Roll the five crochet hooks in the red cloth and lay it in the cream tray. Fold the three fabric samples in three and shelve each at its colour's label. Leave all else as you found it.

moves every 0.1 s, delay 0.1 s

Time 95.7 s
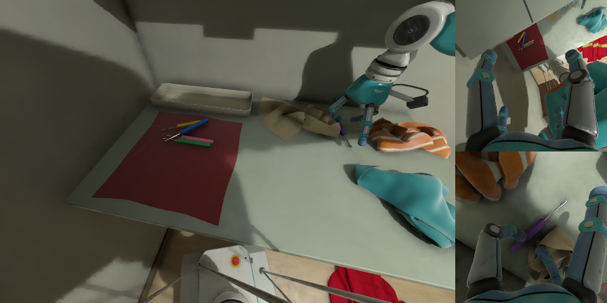C551 R583568335500600499401500511025t500481611i596500608m500519611r404500609e620503274 L479429315500600500599500514126t500573623i573500623m500427623r427500623e428409275 E492552

hold
R500502499
R500507499
R500509499
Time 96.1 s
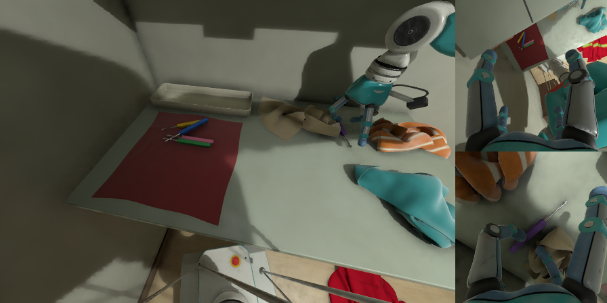C551 R583569335500600499401500511025t500481611i596500608m500519611r404500609e621503274 L479429315500600500599500514126t500573623i573500623m500427623r427500623e428409275 E492552

R500509499
R500510499
R500510499
R500506499
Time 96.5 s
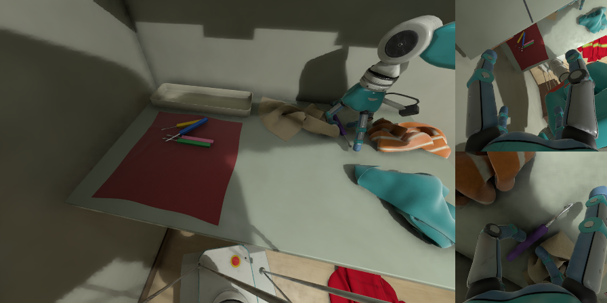C551 R583574335500600499401500511025t500481611i596500608m500519611r404500609e619505274 L479429315500600500599500514126t500573623i573500623m500427623r427500623e428409275 E492552

Rm500501500
hold
hold
Rt500505500m500496500
R500499499500500499500
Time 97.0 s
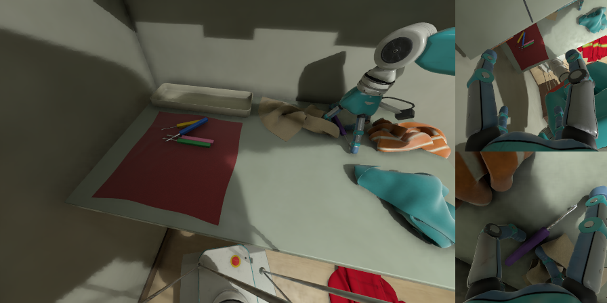C551 R583576335499600500401499511025t500481611i596500608m500519611r404500609e619506274 L479429315500600500599500514126t500573623i573500623m500427623r427500623e428409275 E492552

Rt500505500
Rt500504500m500495500
R501499499t500504500
Rt500504500m500495500
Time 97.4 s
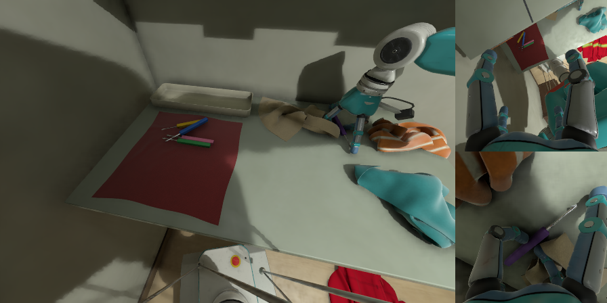C551 R583576335500600500401500511016t500486611i596500608m500515611r404500609e619506274 L479429315500600500599500514126t500573623i573500623m500427623r427500623e428409275 E492552

Rt500505500m500495500
Rt500500499m500499500
Rt500503498i498500501m500495497r501500500
Rt500505497i495500504m500493496r503500503
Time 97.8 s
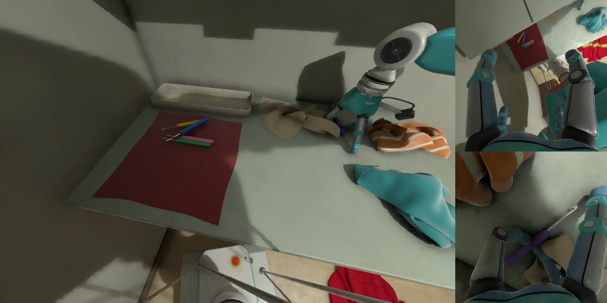C551 R583576335500600500401500511011t500489612i596500609m500513612r404500609e619506274 L479429315500600500599500514126t500573623i573500623m500427623r427500623e428409275 E492552

Ri495500504r505500504
Ri495500504r505500504
Ri495500504r504500503
Ri495500504r505500504
